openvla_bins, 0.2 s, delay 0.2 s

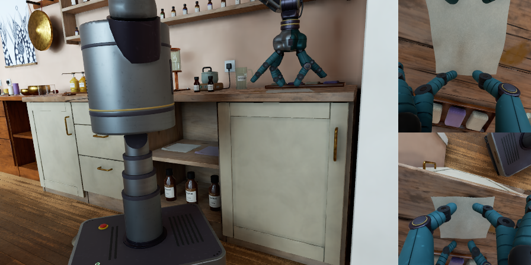R 430 -247 1320, 6 97 24, -96 -1 28, 45, tips 0 -38 232, 37 164 206, 0 35 235, -37 164 207. L 491 -285 1490, 4 99 15, -96 0 28, 44, tips 0 38 232, 37 -164 207, 0 -35 235, -37 -164 207. Camera 992, -5 -98 -20

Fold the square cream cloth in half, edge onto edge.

128 131 129 128 128 128 57 128 128 128 128 128 128 128 128 128 128 128 128 128 131 129 128 128 128 56 128 128 128 128 128 128 128 128 128 128 128 128
